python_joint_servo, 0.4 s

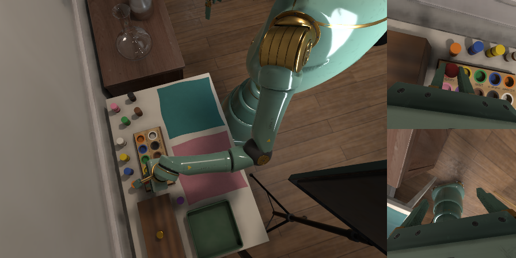R joints 89 33 -110 111 -126 84 -124, 391 -128 961, 0 0 -100, 0 -100 0, 110. L joints -21 33 47 93 57 -78 32, 252 689 897, 35 36 -86, 70 -71 -1, 28. Torso joints 422. Base. Camera 81 637 1738, 13 -25 -96, -88 -48 0
right.servo_j([1.553, 0.578, -1.917, 1.930, -2.202, 1.462, -2.163])
right.gripper.move(0.110)
left.servo_j([-0.372, 0.576, 0.815, 1.621, 1.002, -1.370, 0.554])
left.gripper.move(0.028)
torso.move(0.422)
base.move(0.000, 0.000, 0.000)

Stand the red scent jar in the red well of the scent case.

left.servo_j([-0.373, 0.573, 0.815, 1.612, 0.999, -1.358, 0.543])
left.gripper.move(0.020)
